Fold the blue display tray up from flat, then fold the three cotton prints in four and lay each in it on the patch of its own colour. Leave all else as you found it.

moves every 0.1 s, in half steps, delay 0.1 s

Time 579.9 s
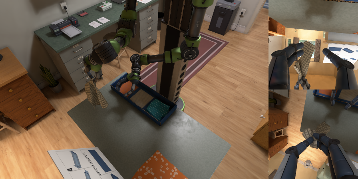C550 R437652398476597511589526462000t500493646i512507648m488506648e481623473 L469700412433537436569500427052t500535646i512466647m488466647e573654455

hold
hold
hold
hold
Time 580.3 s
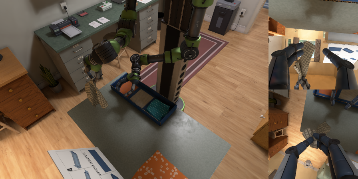C550 R437652398476597511589526462000t500493646i512507648m488506648e481623473 L469700412433537436569500427052t500535646i512466647m488466647e573654455

hold
hold
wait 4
R500498506 L498500501
R500488506e512458471 L498490501e526486499
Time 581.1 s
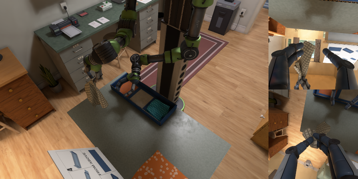C550 R437652398476597511589526462000t500493646i512507648m488506648e481623473 L469700412433537436569500427052t500535646i512466647m488466647e573654455

R498470504e512440471 L498472501e526468499
R498452504e512424471 L498454504e527452501
R500442506e512416471 L498444504e527444501
R500442506e512414471 L498444504e527442501
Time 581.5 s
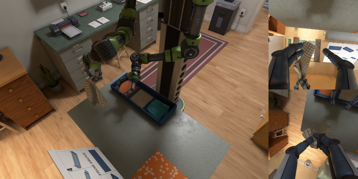C550 R437647398476597510589526462000t500493646i512507648m488506648e481618473 L469695412433537436569500427052t500535646i512466647m488466647e573648455

R500454506e514420473 L500454503e526446499
R500472506e512436471 Le526462499
hold
hold
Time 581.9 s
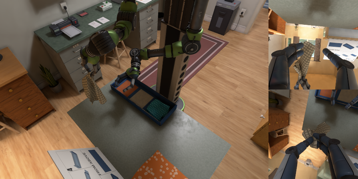C550 R437640399476597511589526462000t500493646i512507648m488506648e481611473 L469688412433537436569500427052t500535646i512466647m488466647e572641455

hold
hold
hold
hold
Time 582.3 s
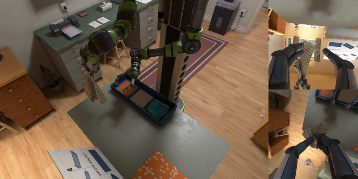C550 R437639398476597511589526462000t500493646i512507648m488506648e481611473 L469688412433537436569500427052t500535646i512466647m488466647e573641455

hold
hold
hold
hold
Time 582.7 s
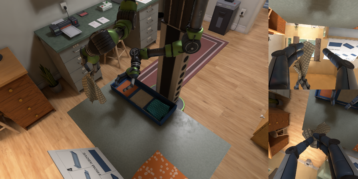C550 R437639399476597511589526462000t500493646i512507648m488506648e481611473 L469688412433537436569500427052t500535646i512466647m488466647e573641455

L494504502506498510500
L491506502511498522500
L487508500516498534500
L487510500518498537500
